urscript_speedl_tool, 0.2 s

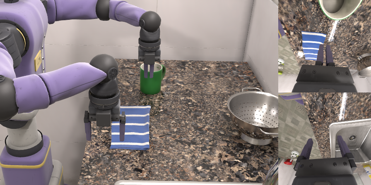R -68 531 703, 0 100 0, 100 0 0, 68. L 44 549 1061, 1 100 0, 100 -1 2, 6. Camera 671, 1 50 86, 100 -2 0

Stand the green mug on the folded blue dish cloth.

speedl(in_tool([0.000, 0.000, 0.000, 0.00, 0.00, 0.00]), a=5) # right
rq_move(0) # right
speedl(in_tool([0.042, -0.006, -0.007, 0.01, 0.01, -0.35]), a=5) # left
rq_move(127) # left
